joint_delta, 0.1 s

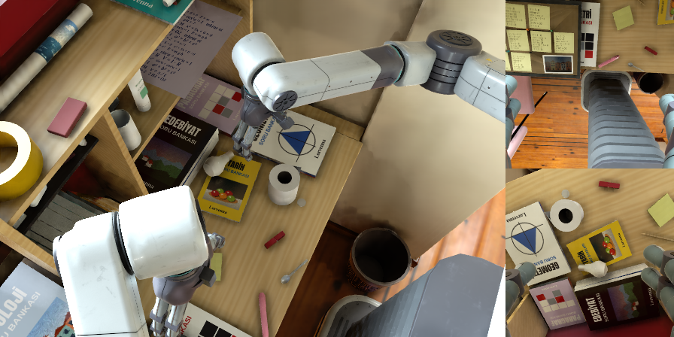R joints 68 34 -63 92 74 -106 -22, 584 -195 367, -6 0 -100, 26 97 -2, 100, tips 0 -60 146, 12 57 147, -12 57 147. L joints 99 41 -79 86 -85 107 -44, 514 180 548, 0 0 -100, 0 -100 0, 126, tips 0 75 145, 12 -74 147, -12 -74 147. Torso joints 407. Camera 380 273 1192, 20 -42 -89, -89 -45 1

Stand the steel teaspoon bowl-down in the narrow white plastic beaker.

R516466447462510539609484t500506500i500488500m500488500 L500501500502500499502500 T501
